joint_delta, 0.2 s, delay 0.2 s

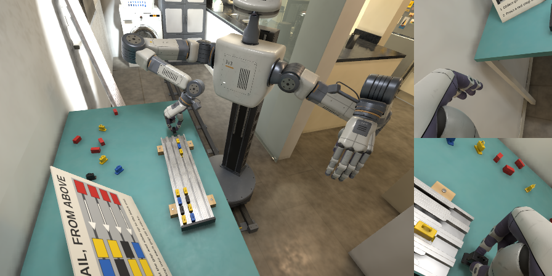R joints 100 35 -115 139 -120 102 -35, 395 -163 47, 0 0 -100, 76 -65 0, 2, tips 15 34 124, 16 55 125, 7 45 63, -10 42 56, -22 42 51. L joints -10 75 48 120 81 -95 18, 406 463 240, 0 0 -100, -100 0 0, 96, tips 15 12 123, 21 -106 124, 4 -106 125, -13 -107 122, -28 -104 102. Torso joints 655. Base. Camera 973 347 663, -66 -37 -66, -54 84 7

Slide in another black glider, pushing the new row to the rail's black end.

R512458492459531487526498t501512496i502487495m500500500r500499501l500500500 L499498500500499500499500 B500500500
